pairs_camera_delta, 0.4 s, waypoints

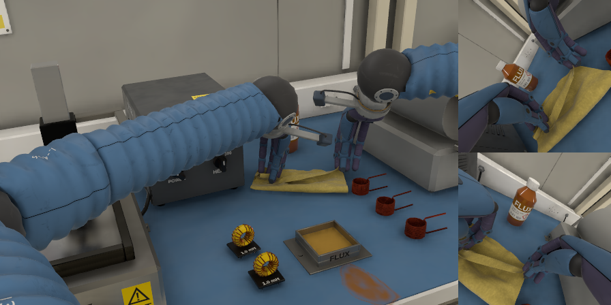R 230 24 928, -11 90 41, 15 -40 91, 0, tips 15 40 143, 23 47 143, 6 44 143, -10 42 138. L 90 40 936, -5 81 58, -20 56 -80, 0, tips 15 -28 145, 23 -40 141, 7 -39 140, -10 -42 137. Camera 463, -5 -90 -43

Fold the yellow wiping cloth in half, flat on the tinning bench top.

R: position x=+2 y=+9 z=+10 rotation rx=+0.4 ry=+2.8 rz=+1.0 grip=+1 thumb thumb_x=+2 thumb_y=+25 thumb_z=-5 index index_x=-4 index_y=-15 index_z=-7 middle middle_x=+0 middle_y=-8 middle_z=-4 ring ring_x=+0 ring_y=+0 ring_z=+0 | L: position x=+1 y=+3 z=+5 rotation rx=+0.3 ry=-0.6 rz=+0.1 thumb thumb_x=+1 thumb_y=-21 thumb_z=-1 index index_x=-5 index_y=+10 index_z=-6 middle middle_x=-1 middle_y=+4 middle_z=-2 ring ring_x=+0 ring_y=-1 ring_z=+0
